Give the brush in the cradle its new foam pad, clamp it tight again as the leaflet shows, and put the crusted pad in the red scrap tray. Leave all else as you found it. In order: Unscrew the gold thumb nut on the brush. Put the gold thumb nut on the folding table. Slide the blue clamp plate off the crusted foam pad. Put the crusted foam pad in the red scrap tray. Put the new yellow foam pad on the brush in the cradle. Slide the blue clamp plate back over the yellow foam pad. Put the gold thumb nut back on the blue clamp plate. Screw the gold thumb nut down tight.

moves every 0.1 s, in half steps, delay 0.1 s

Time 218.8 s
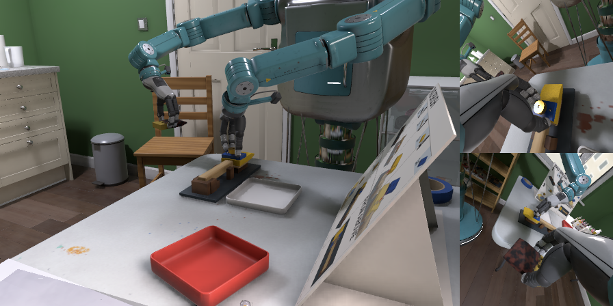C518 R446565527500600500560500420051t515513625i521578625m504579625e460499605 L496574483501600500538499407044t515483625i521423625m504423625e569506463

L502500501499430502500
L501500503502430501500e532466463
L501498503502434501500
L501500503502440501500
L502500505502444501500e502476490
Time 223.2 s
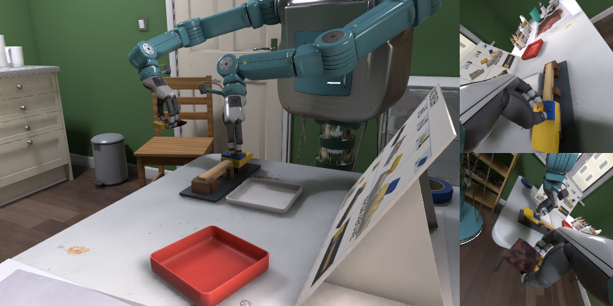C518 R445565527500600500560500420051t514513624i521578625m504579625e460499605 L495574484500600500488500599019t515469623i520435625m504435625e560514483

L502500501500532500500
L500500500500542500500t502475491i499518494
L500498500500548500500e523490455
L500498500500550500500t502476491m500507497
L502500501501548498500i499517494
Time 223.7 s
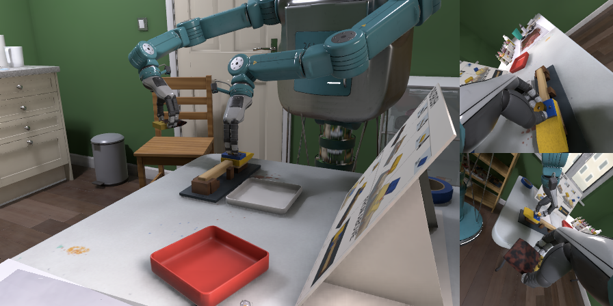C518 R445565527500600500560500420051t514513624i521578625m504579625e460499605 L496574484500600499521501598019t516469624i521435625m504436624e565514475

L502500501503548499500t502477491
L500500500502550501500
L500500500500550500500e526484459
Rt502519497m500492498 L500500500500548500500
L502500501500548500500
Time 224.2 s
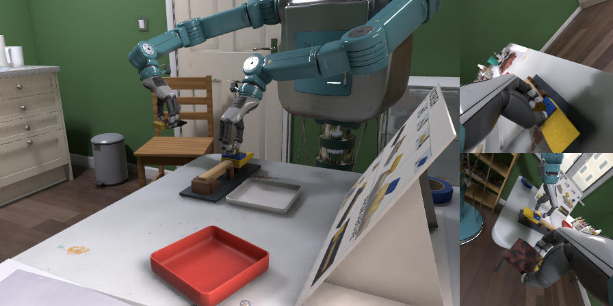C518 R446565527500600500560500420051t514513624i521578625m504579625e460500605 L496574484500600499561500579019t516469624i521435625m504436624e571511464

L503498499502550501500
L503500499502550501500
L501500498500550500500e522478472
L501500498500548500500
L501498498501548498500
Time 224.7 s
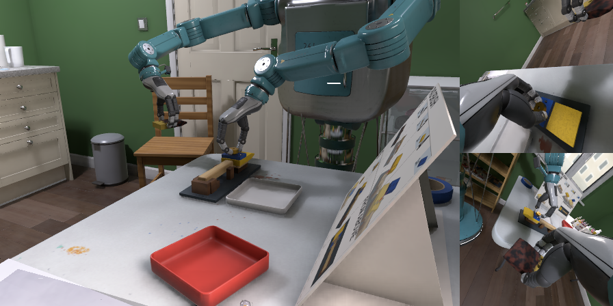C518 R445565527500600500560500420051t515513624i521578625m504578625e460500605 L496574484500600500590501544019t516469624i521435625m504436624e578508456

L502500501501550498500
L502500501500548500500e509472484
L503500499502544501500
L503500499503538499500
L502500501501530498500t499476491i500519493
